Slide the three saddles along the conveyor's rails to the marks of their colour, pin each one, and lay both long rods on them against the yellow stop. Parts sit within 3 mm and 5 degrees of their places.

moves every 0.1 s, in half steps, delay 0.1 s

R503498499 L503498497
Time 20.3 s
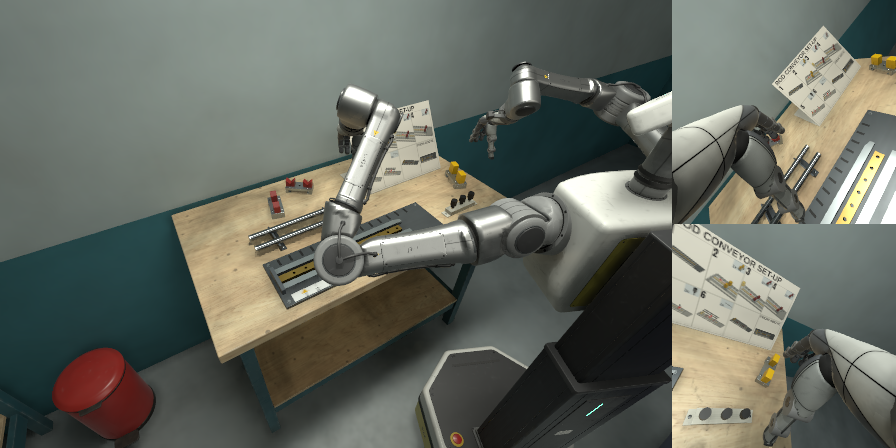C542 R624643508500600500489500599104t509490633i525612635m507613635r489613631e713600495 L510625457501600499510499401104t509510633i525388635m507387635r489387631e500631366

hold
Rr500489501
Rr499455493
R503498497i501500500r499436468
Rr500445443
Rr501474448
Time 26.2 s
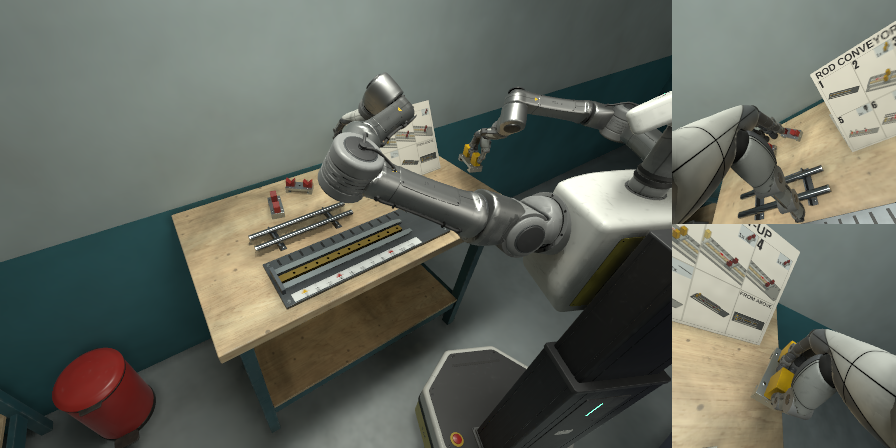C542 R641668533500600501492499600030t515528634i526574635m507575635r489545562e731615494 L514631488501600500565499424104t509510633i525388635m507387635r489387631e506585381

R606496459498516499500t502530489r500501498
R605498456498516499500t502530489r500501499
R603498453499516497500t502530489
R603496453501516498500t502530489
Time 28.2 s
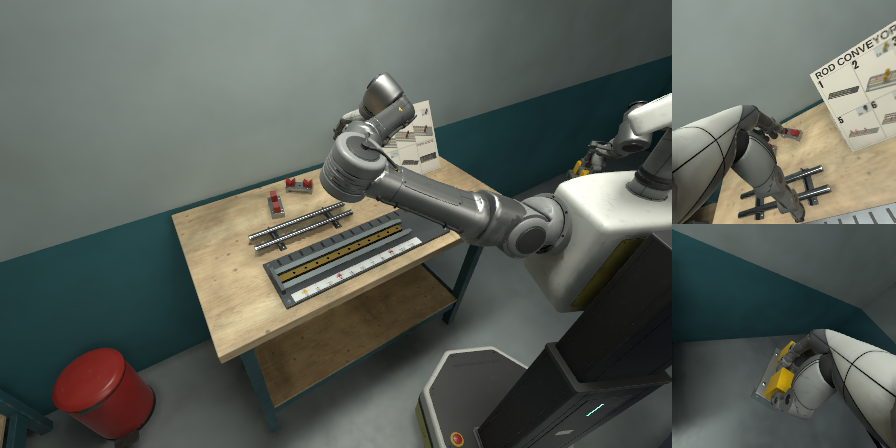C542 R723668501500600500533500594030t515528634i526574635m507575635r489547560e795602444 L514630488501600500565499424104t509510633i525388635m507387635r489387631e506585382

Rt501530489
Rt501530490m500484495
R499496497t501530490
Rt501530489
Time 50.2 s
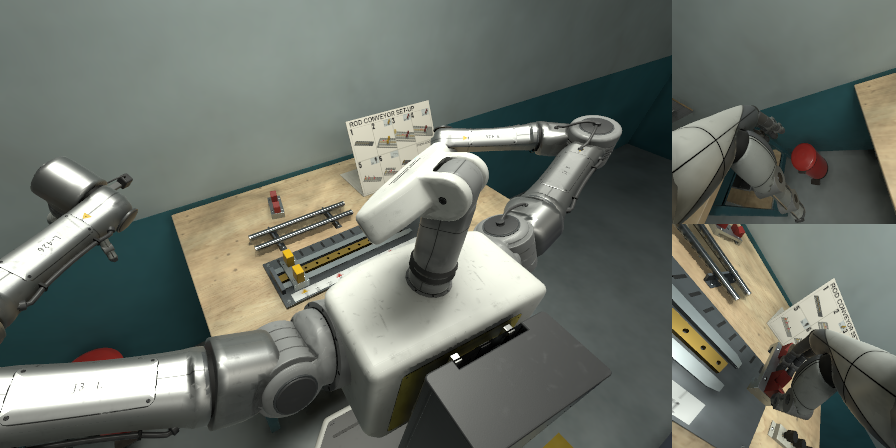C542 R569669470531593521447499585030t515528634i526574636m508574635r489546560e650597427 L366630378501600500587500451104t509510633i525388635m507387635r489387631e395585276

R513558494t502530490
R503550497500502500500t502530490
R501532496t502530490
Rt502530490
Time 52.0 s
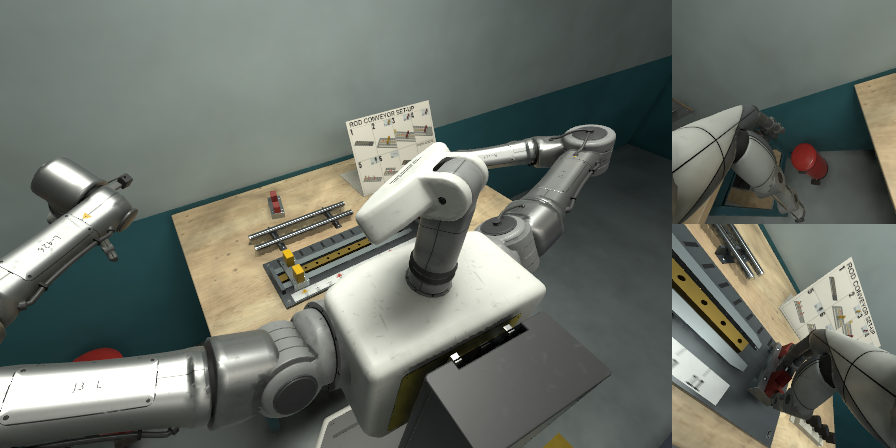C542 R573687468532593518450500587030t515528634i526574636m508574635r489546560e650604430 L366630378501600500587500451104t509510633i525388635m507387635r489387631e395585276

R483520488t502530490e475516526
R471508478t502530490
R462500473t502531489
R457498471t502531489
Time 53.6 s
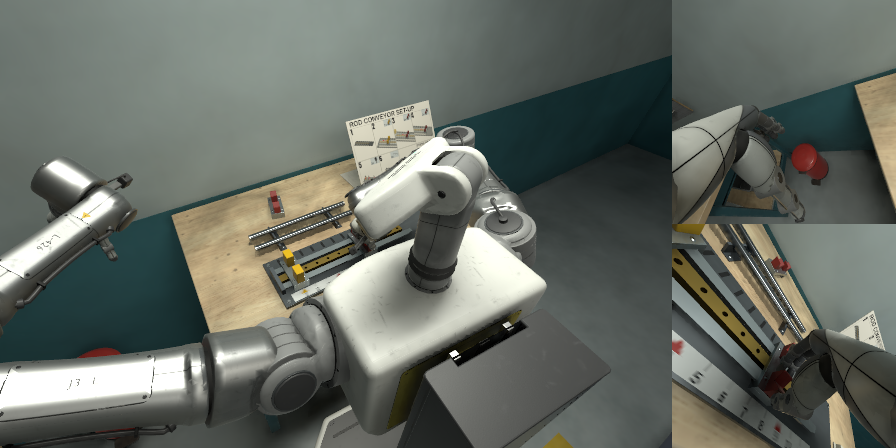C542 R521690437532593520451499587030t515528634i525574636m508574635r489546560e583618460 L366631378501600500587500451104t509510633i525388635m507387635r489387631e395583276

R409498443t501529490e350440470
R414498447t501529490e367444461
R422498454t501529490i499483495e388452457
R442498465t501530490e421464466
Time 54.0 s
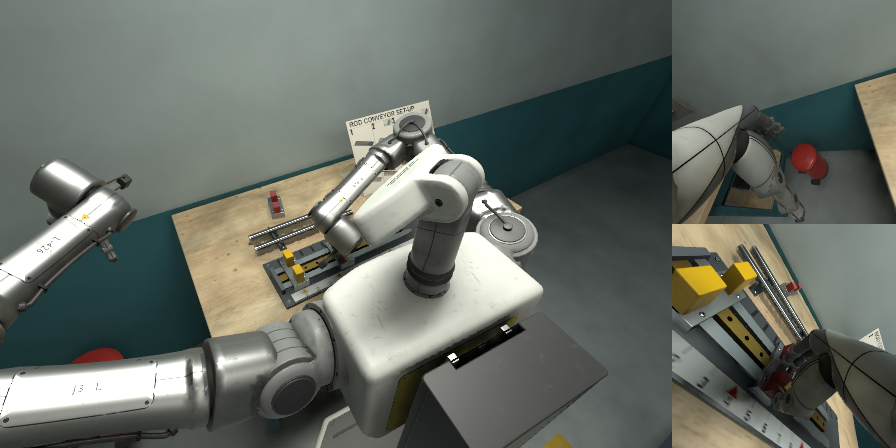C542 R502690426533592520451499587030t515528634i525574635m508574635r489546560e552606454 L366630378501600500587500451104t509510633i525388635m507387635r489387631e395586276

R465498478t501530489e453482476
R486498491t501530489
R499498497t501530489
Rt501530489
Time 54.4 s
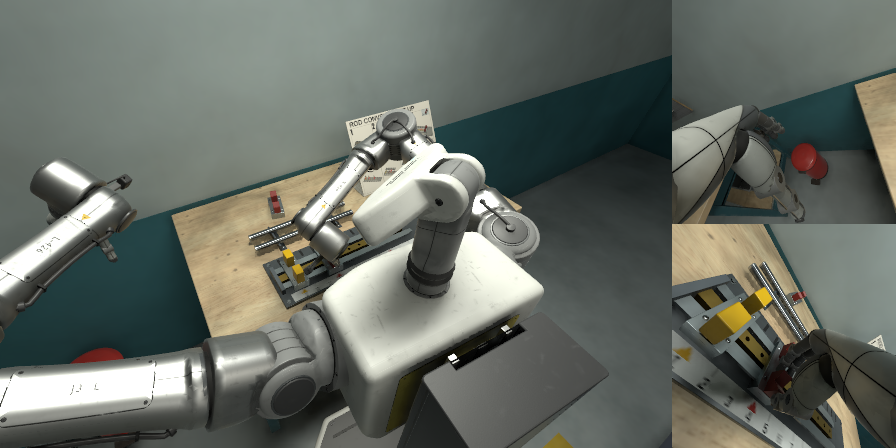C542 R495690422533592519451499587030t515527634i526573635m508574635r489546560e540601449 L366631378501600500587499451104t509510633i525388635m507387635r489387631e395585276

Rt501531489
Rt501522494i498489497m499489497
Rt500507499i499497499m500497499
R503496499t500499500i500501500m500501500
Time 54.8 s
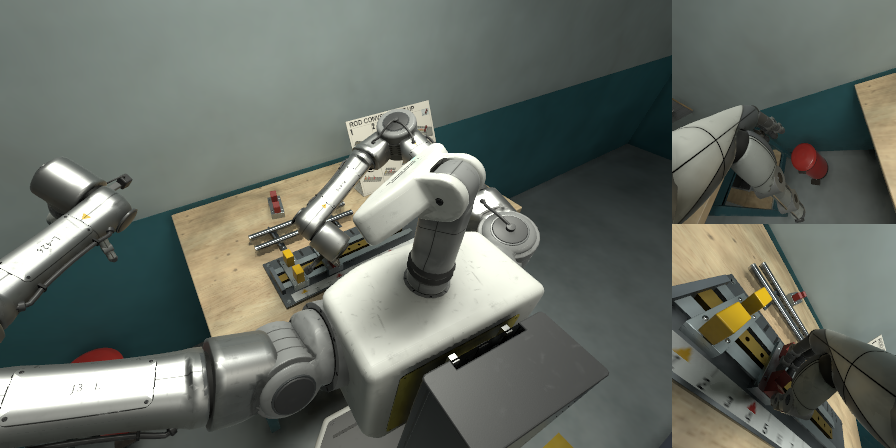C542 R495690422533593519451499587031t515527634i526574635m508574635r489546560e540602449 L366631378501600500587499451104t509510633i525388635m507387635r489387631e395585276

hold
Ri500501500m500501500
Rt500500499i500501500m500501500
R503492499t500497500i500503500m500503500
R503476497t499493500i500506500m500507500r500499504
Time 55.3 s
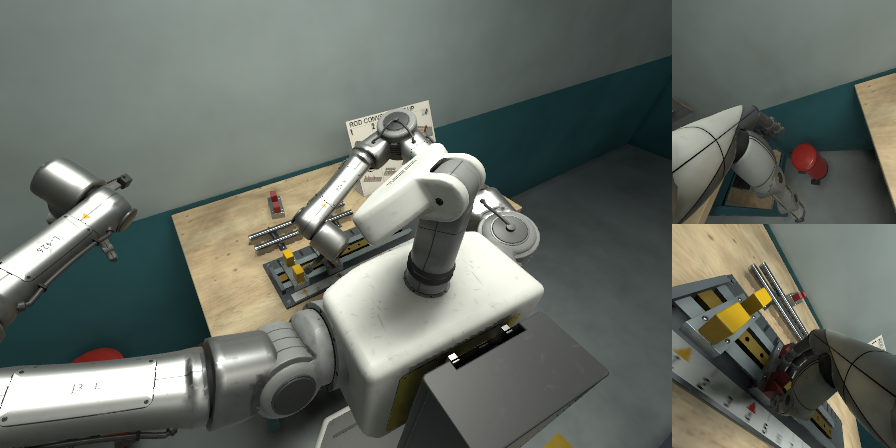C542 R495690422533593519451499587035t514525634i526576635m508576635r489546560e540601449 L366630378501600500587500451104t509510633i525388635m507387635r489387631e395585276

R503454499t499492500i500507500m499508500r500499506
R499434502499500502500t499495500m499505500r500499506
R493426510r500499506
R476442534498504506500r500499505
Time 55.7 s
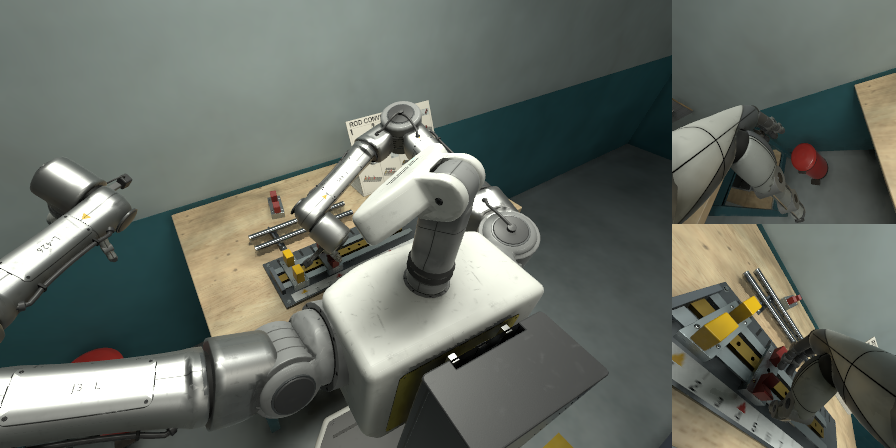C542 R494679422532593519451499587050t513517634i526583635m507584635r489545566e544592448 L366631378501600500587499451104t509510633i525388635m507387635r489387631e395585276

R459464560495506509500t500501500r500499504
R447482580494508511500r500499502
R440492588496508513500
R439498592496508513500
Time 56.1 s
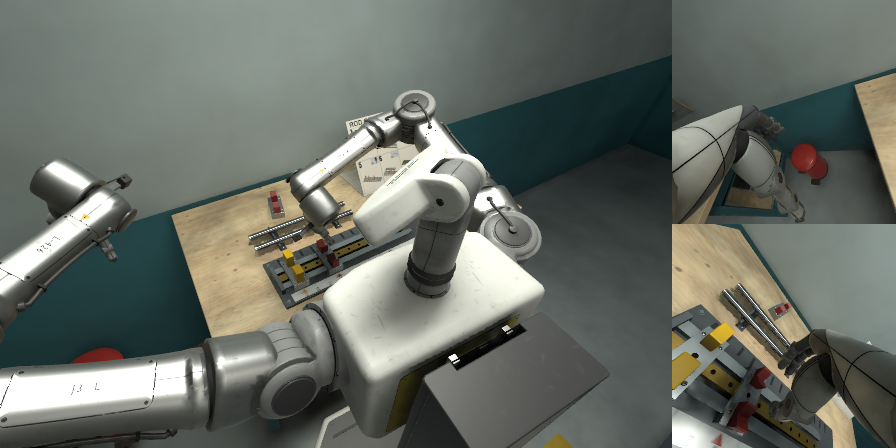C542 R485673435527595514455500589049t513518634i526583635m507584635r489544571e550591450 L366630378501600500587500451104t509510633i525388635m507387635r489387631e395585276

R440500590495506515500
R440500590495506515500
R439498592497508516500
R438500589497508516500
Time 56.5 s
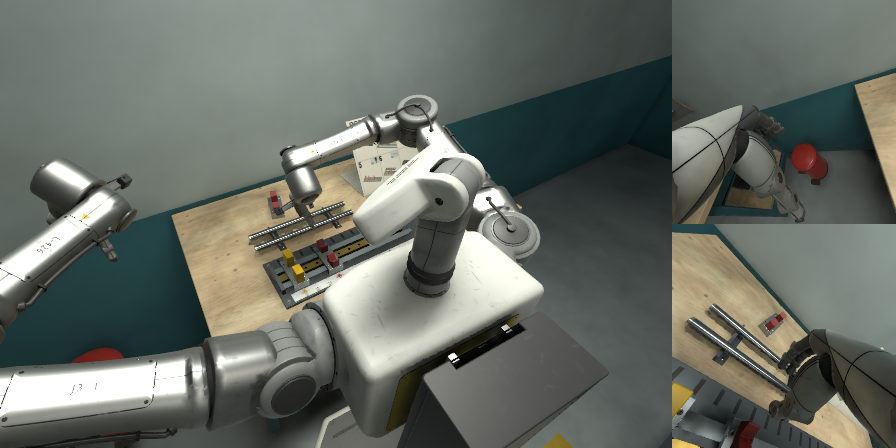C542 R473673452521597510459500591049t513518634i526583635m507584635r489543571e551594452 L366630378501600500587500451104t509510633i525388635m507387635r489387631e395585276

R436498587497506516500
R436498582497506516500
R436498582497508516500
R437498585497508516500
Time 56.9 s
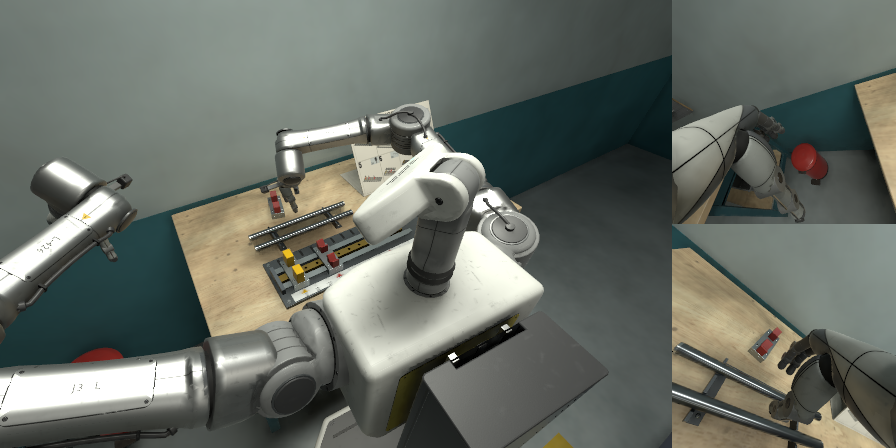C542 R457672472511599504465500594049t513518634i526583635m507584635r489543571e545602451 L366631378501600500587500451104t509510633i525388635m507387635r489387631e395585276

R439504585497508516500
R449522574498506514500
R461538555498504512500
R480546529
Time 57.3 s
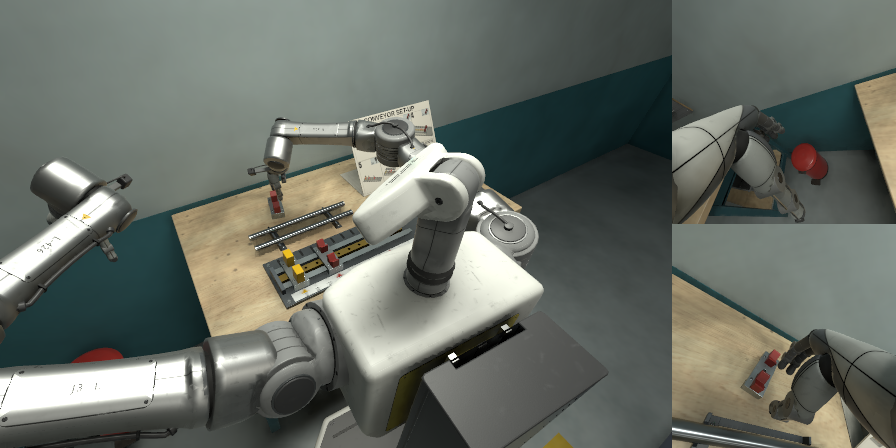C542 R444675489503600500470501595049t513518634i526583635m507584635r489543571e535611448 L366631378501600500587500451104t509510633i525388635m507387635r489387631e395585276

R494540511
R500524500
hold
hold
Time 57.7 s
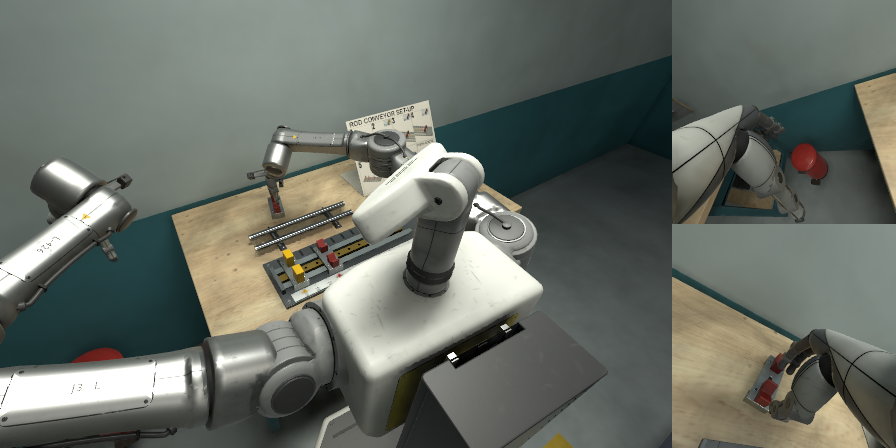C542 R442682492500600500470500595049t513518634i526583635m507584635r489543571e534614447 L366630378501600500587500451104t509510633i525388635m507387635r489387631e395585276

hold
R504500499
hold
R507500498
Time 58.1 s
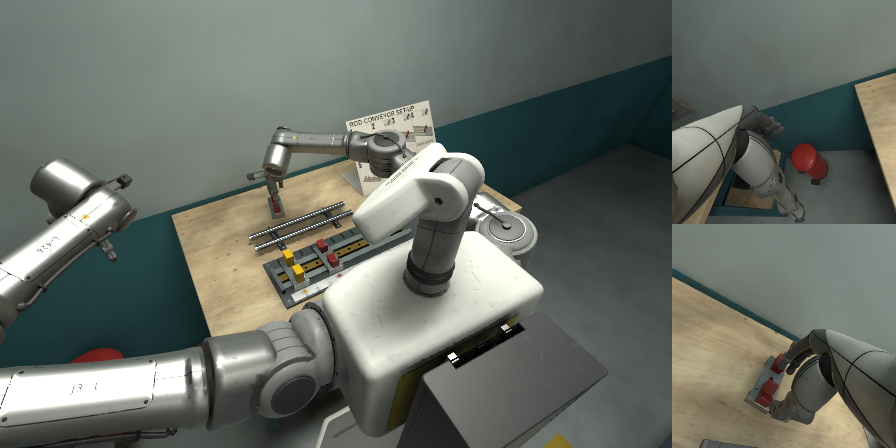C542 R442682492500600501470499595049t513518634i526583635m507584635r489543571e534614447 L366631378501600500587499451104t509510633i525388635m507387635r489387631e395585276

hold
hold
hold
R503510499
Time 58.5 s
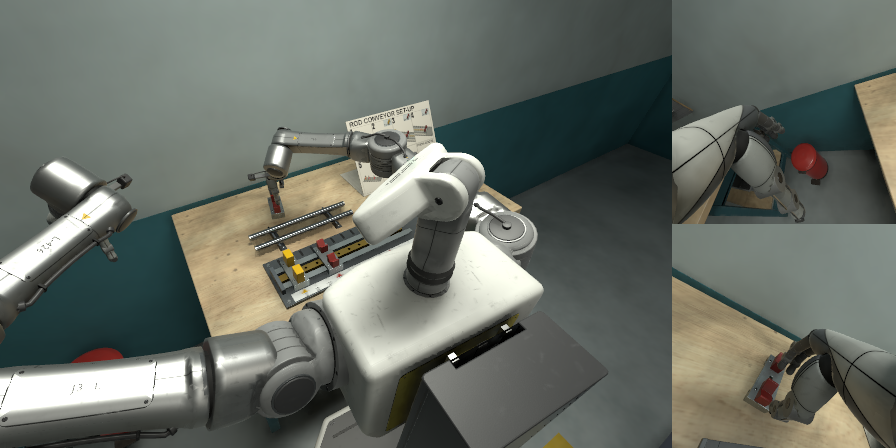C542 R442682492500600501470499596049t513518634i526583635m507584635r489543571e534614447 L366630378501600500587499451104t509510633i525388635m507387635r489387631e395585276

R502522501
R501534498
R501536498
R501534496
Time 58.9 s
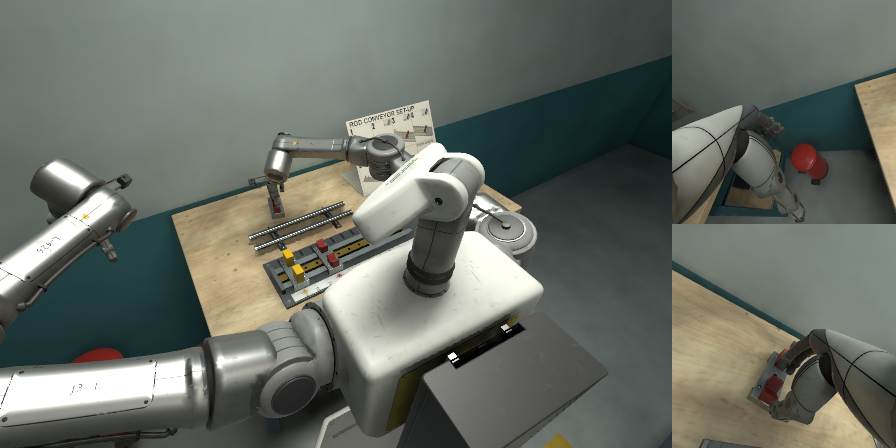C542 R442689492500600501470500596049t513518634i526583635m507584635r489543571e533618447 L366631378501600500587499451104t509510633i525388635m507387635r489387631e395585276

R504528495
R505514497
R504502499
hold
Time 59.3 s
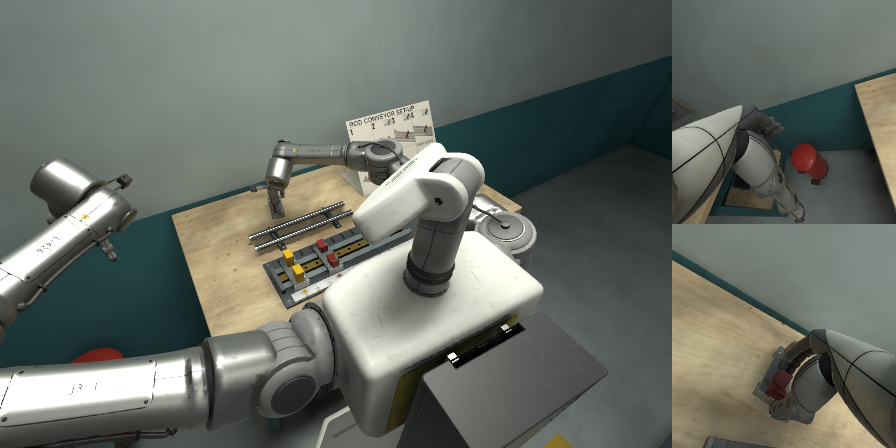C542 R442693492500600501470499595049t513518634i526583635m507583635r489543571e533620446 L366630378501600500587499451104t509510633i525388635m507387635r489387631e395585276

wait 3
R503496499
Rm500502500
hold
hold
R502498501t500503500i500496500m500497500
R502500501t501507500i500493500m500493500
Rt502510500i500490500m500490500
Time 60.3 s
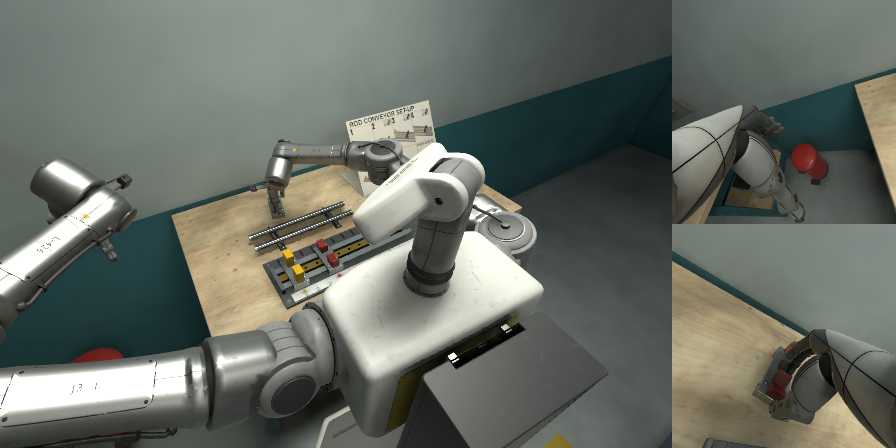C542 R442693492500600501470499596046t513519634i526581636m507582635r489543571e532620446 L366630378501600500587500451104t509510633i525388635m507387635r489387631e395585276

Rt502511500i500489500m500488500
Rt501509500i500494500m500495500
Rt500504499i499497499m500498499
R505498497t501517495i498492497m499493496r500500498
R505494497t503528490i498486495m499487494r500500497
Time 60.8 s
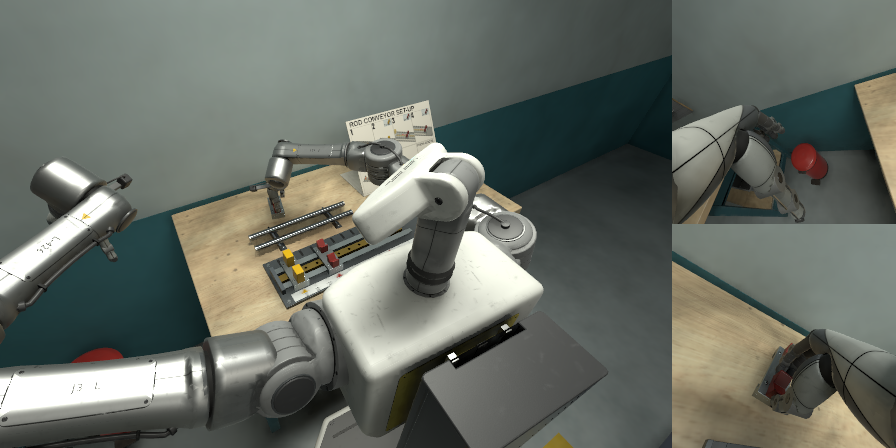C542 R442693492500600501470499595033t514526634i526575636m507575636r489543571e532620446 L366630378501600500587500451104t509510633i525388635m507387635r489387631e395585276

R505476497t503531489i498484495m499485494r500500497
R504452495t503531489i498482495m499484494r500500497
R504428495t503530490r500500497
R508412496t503530490r500500497
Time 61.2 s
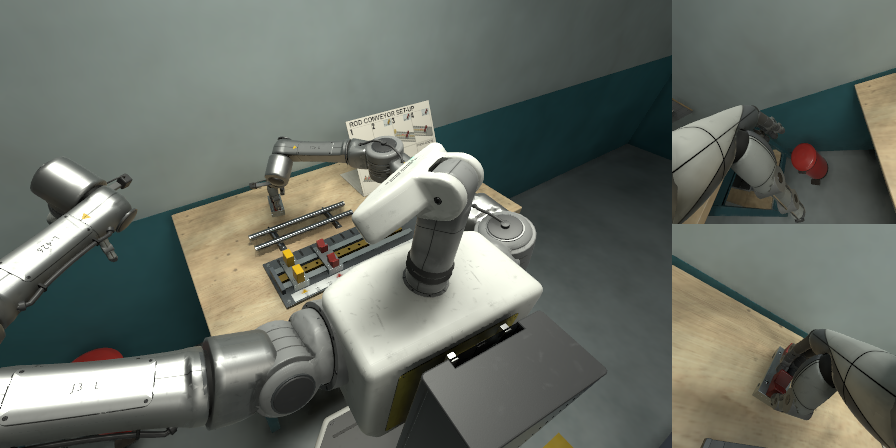C542 R442689492500600501470499595030t515528634i526574635m506574635r489543568e533618447 L366631379501600500587499451104t509510633i525388635m507387635r489387631e395585276

R525406495t503530490m500484494r500501497
R545414491t502530489r500501497
R575438490500498500500t502531489r500501497
R598464490500494500500t502531489r500501497e600476536
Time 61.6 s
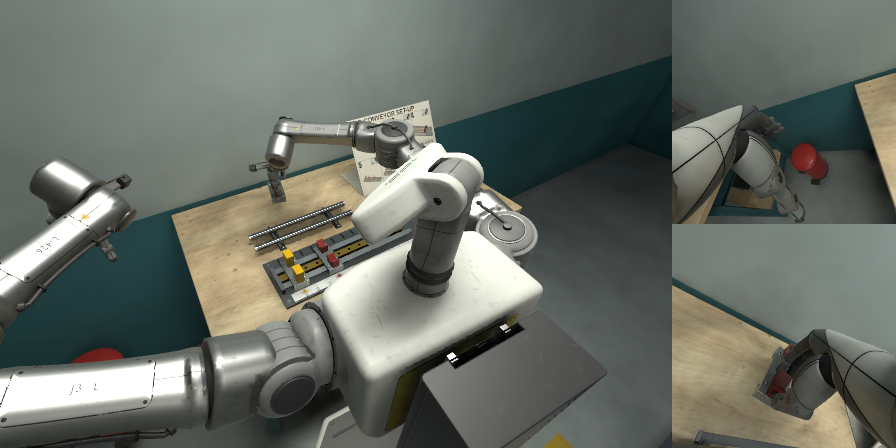C542 R448670490500600501470499595030t515528634i526574635m507574635r489544563e545604451 L366631378501600500587499451104t509510633i525388635m507387635r489387631e395585276

R614486486498494499500t502530489
R615498482498494499500t502530489r500501499
R614502480498494499500t502530490r500502499
R614502478498494499500t502530490
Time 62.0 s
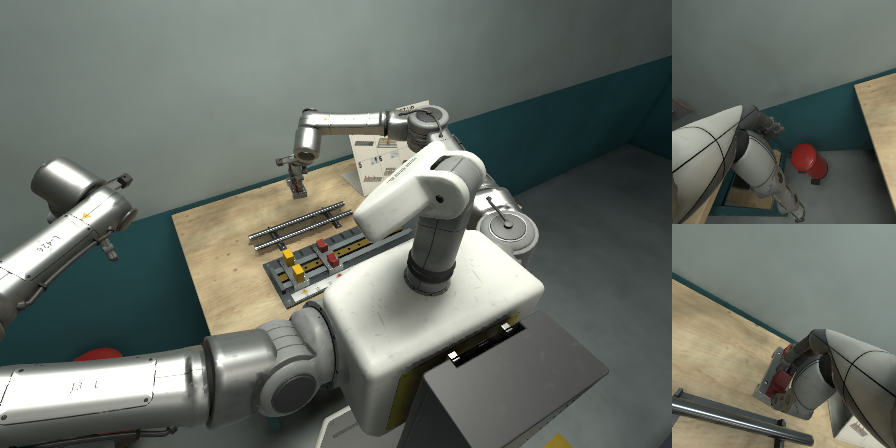C542 R470667487499600501466498594030t515528634i526574636m507574635r489546561e569601457 L366630379501600500587499451104t509510633i525388635m507387635r489387631e395585275

R617498477499494497500t502530490
R619498475499494497500t502530489
R619500477498494499500t502530490
R619500477498494499500t502530490i498483495
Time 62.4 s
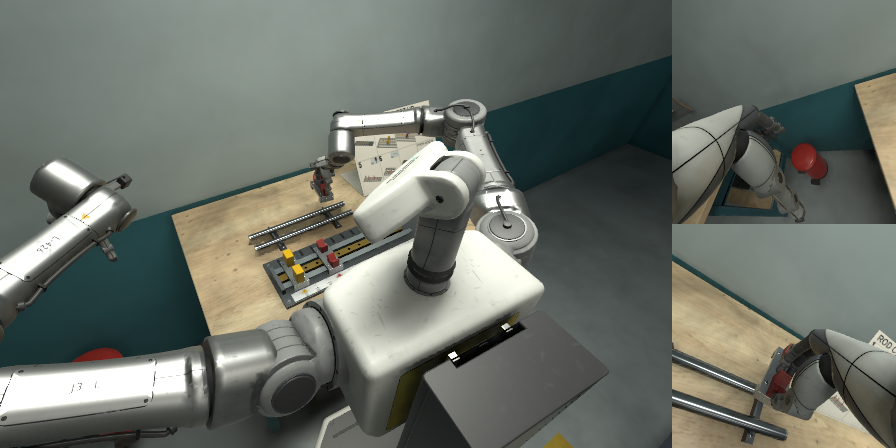C542 R491667483499600501462498593030t515528634i526574635m507574635r489547560e587598457 L366630378501600500587499451104t509510633i525388635m507387635r489387631e395585275

R617498477498494499500t502530490
R617496475498494499500t502530490
R617496477499496497500t502530490
R618496479499494497500t502530490
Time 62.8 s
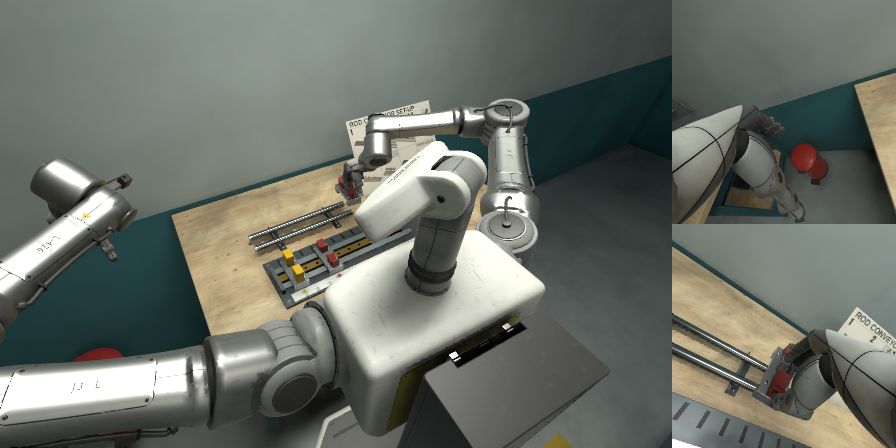C542 R518667478499600501458499591030t515528634i526573635m507574635r489547560e618596450 L366630378501600500587499451104t509510633i525388635m507387635r489387631e395585276

R619498482498494499500t502530490
R617498481498494499500t502530490
R616498479498494499500t502530490
R614498478500494500500t502530490
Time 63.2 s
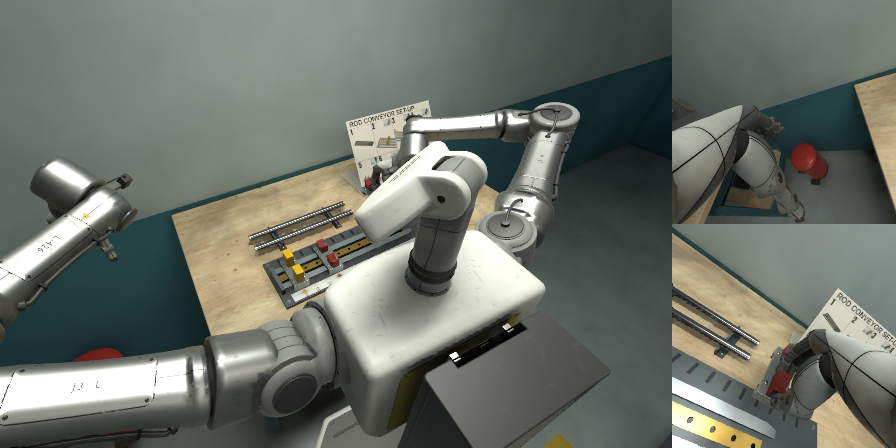C542 R539667475500600501455499589030t515528634i526573635m507574635r489547560e635595440 L366630378501600500587499451104t509510633i525388635m507387635r489387631e395585276

R614498478500494500500t502530490
R612502479t502530490
R600518482500496500500t502530490
R580536486500496500500t502530490
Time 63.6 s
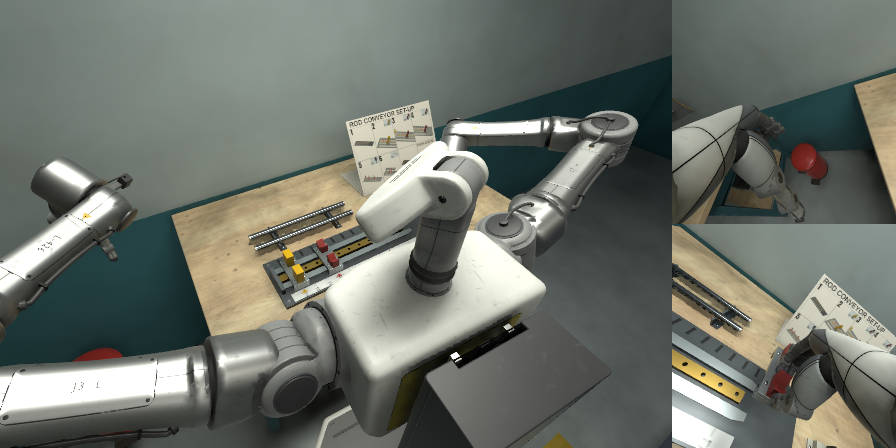C542 R565668470500600501451499587030t515528634i526573635m507574635r489547560e657592416 L366630378501600500587499451104t509510633i525388635m507387635r489387631e395585276

R551552493t502530490
R526560498t502530490
R506556500t502530490
R501544498500500500500t502530490
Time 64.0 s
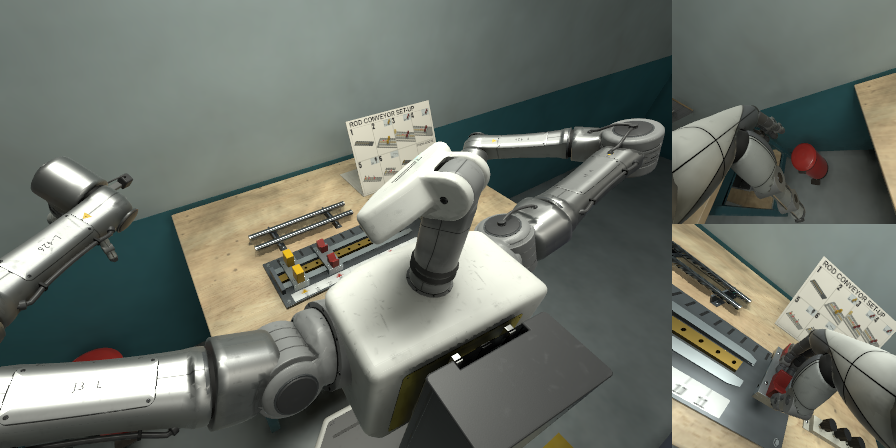C542 R575679469500600501449499586030t515528634i526573635m507574635r489547560e659593414 L366630378501600500587500451104t509510633i525388635m507387635r489387631e395584276

R499522497t502530490
R501506496t502530490
Rt502530490
Rt502530490
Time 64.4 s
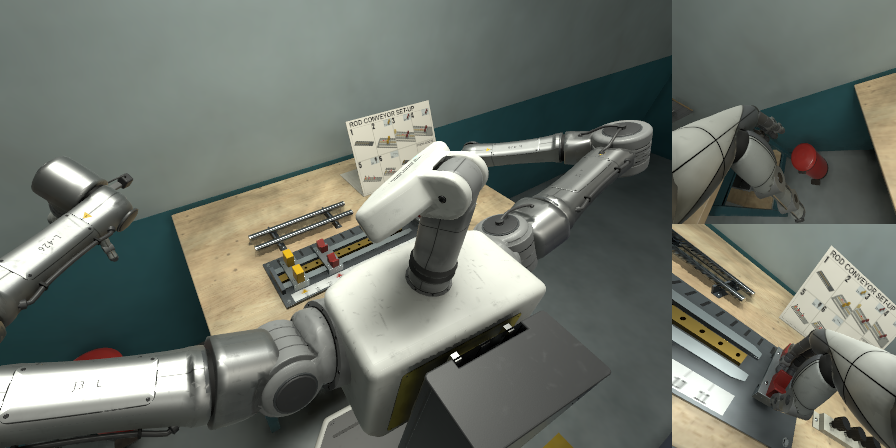C542 R574684469500600500449500586030t515528634i526573635m507574635r489547560e659594416 L366630378501600500587500451104t509510633i525388635m507387635r489387631e395585276

Rt502530490
Rt502530490
R499496497t502530490
R499496497t502530490
Rt502530490
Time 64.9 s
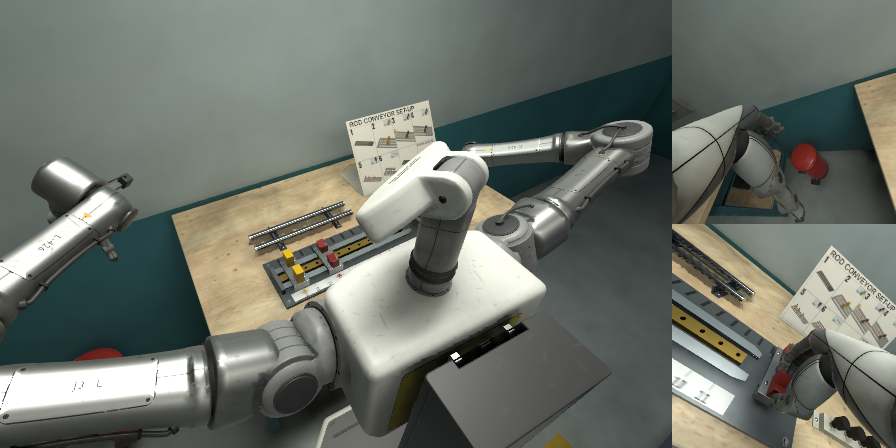C542 R574684469500600500449500586030t515528634i526573635m507574635r489547560e659594416 L366630378501600500587500451104t509510633i525388635m507387635r489387631e395584276

Rt502530490
Rt502530490
Rt502530490
R499506497t501530490
R495522496502502501500t501530490
R492530493t501530490
R489526490500502500500t501530490e484508522
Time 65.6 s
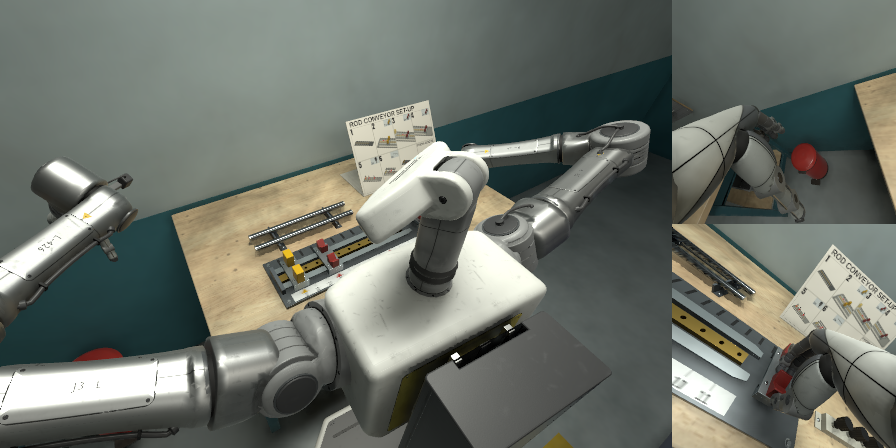C542 R574686469500600501450499587030t515527634i526573635m507574635r489547560e658595417 L366630378501600500587500451104t509510633i525388635m507387635r489387631e395584276

R482514486t501530490e484504524
R469502479t502530489e481506525
R462500473t502531490m499486495
R461500473t502531490
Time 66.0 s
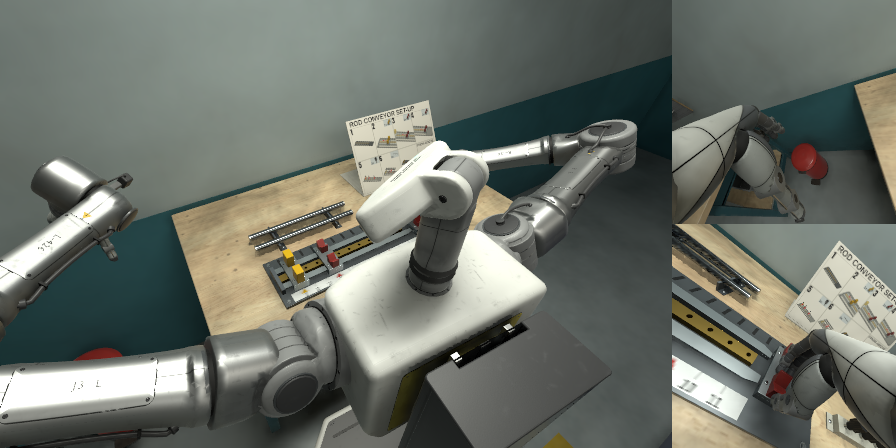C542 R570690466499600501451499587030t515527634i526573635m507573635r489547560e655597422 L366630378501600500587500451104t509510633i525388635m507387635r489387631e395584276

R456500473t502531489
R453498470t502531489
R445498463t502530490i498485496
R431498454t501530490
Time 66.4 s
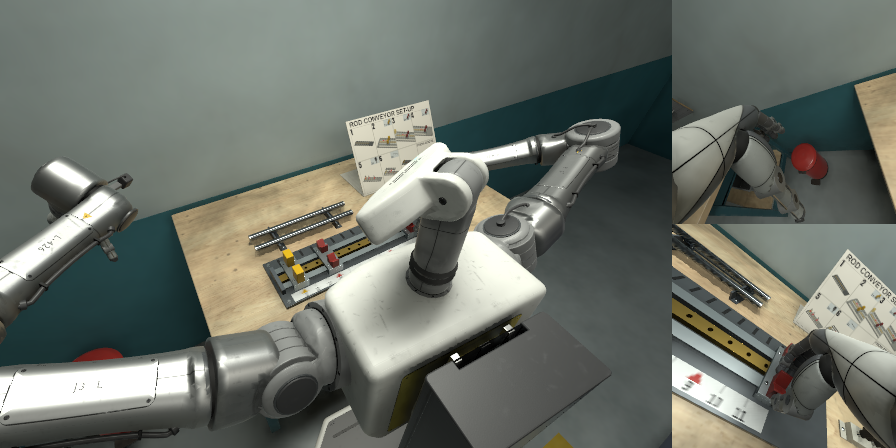C542 R559690460499600501451499587030t515527634i526573635m506573635r489547560e648600430 L366630378501600500587500451104t509510633i525388635m507387635r489387631e395585276

R422498450t501530490
R420498453t501530490e422524567
R434498462t501530490e428518554
R454498473t501530490
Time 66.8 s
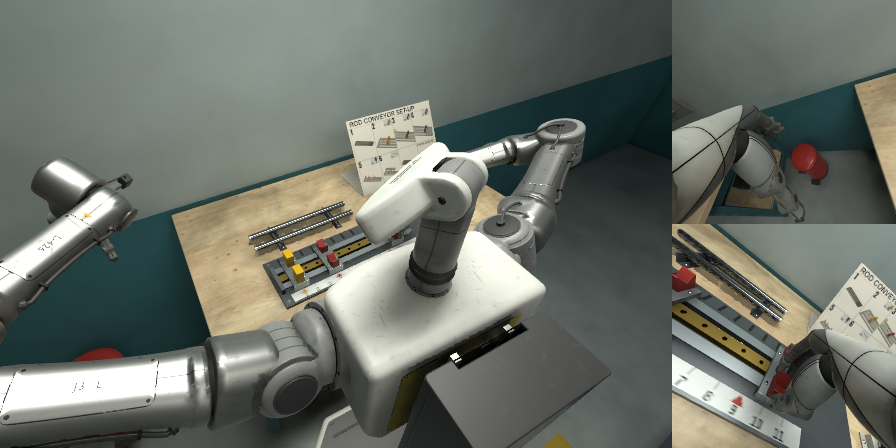C542 R545690452499600501451499587030t515527634i526573635m506573635r489547560e637604440 L366630378501600500587500451104t509510633i525388635m507387635r489387631e395585276

R476498484t501529490m500487495
R492498491t501529490
Rt501529490
R503498499t501529490
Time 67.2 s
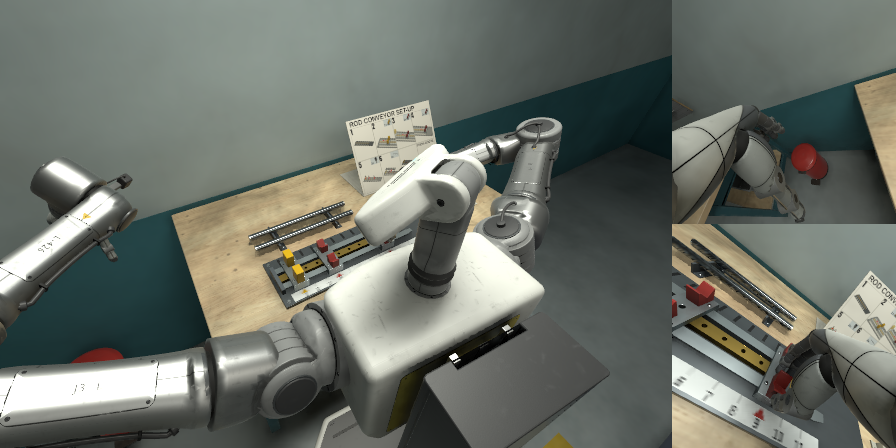C542 R538690448500600501451499587030t515527634i526573636m507573635r489547560e630606445 L366630378501600500587500451104t509510633i525388635m507387635r489387631e395585276

Rt501529490
Rt501529490
R501500498t500522494i498489497m499490497
Rt500508498i499496499m500497499
R501496498t500499500i500501500m500501500
hold
R503498499i500501500m500501500
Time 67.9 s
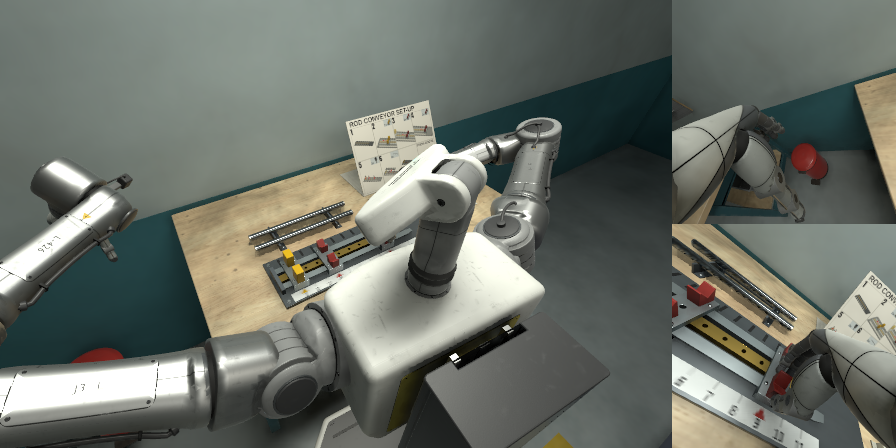C542 R538690448500600501451499587033t514525634i526574636m507574635r489547560e630606445 L366630378501600500587500451104t509510633i525388635m507387635r489387631e395585276

Rt500500499i500501500m500501500
R503496499t500498500i500503500m500503500
R503480499t499494500i500506500m500506500r500498503
R503460499t499493500i500508500m500508500r500497507
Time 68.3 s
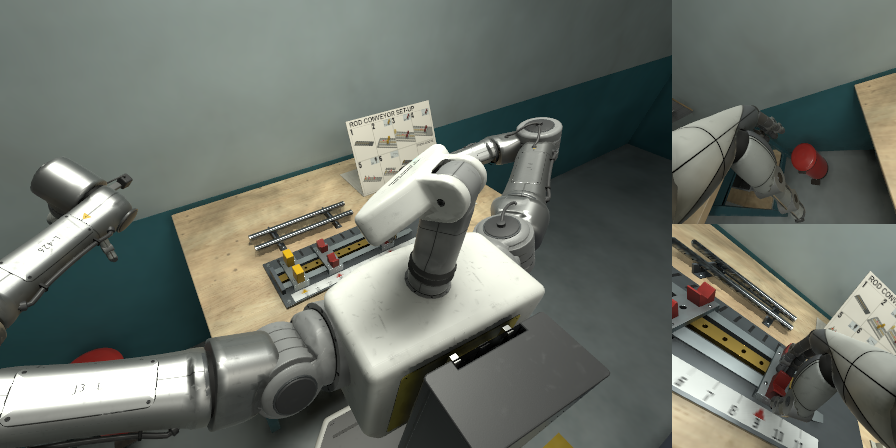C542 R538688448500600501451499587039t514522634i526577636m507578635r489547561e630605445 L366630378501600500587499451104t509510633i525388635m507387635r489387631e395585276

R506438500t499495500r500497507
R513428504500502500500t500498500r500498507
R533438521500506500500i499501500r500499505
R555458537500512500500
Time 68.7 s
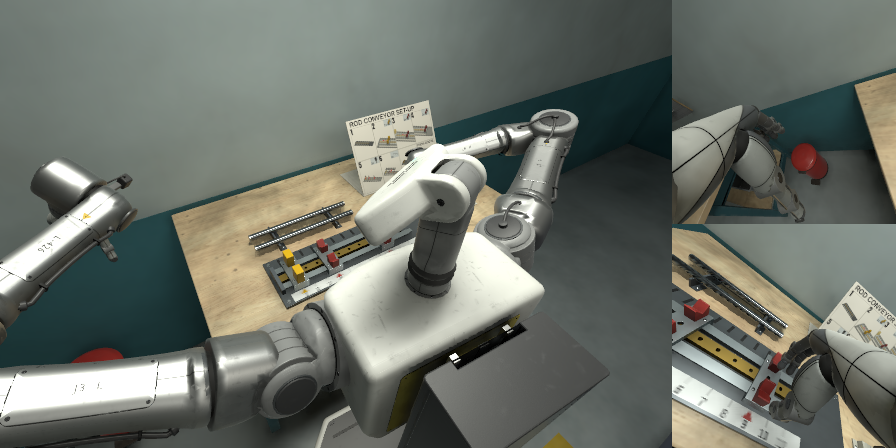C542 R541675450500600501452499588050t513517634i526583636m507584635r489543570e636597439 L366631378501600500587499451104t509510633i525388635m507387635r489387631e395585276

R576478550498516499500t500501500
R589492556498516499500e565482435
R592498559500518500500e558484437
R590498560502518501500e550490443
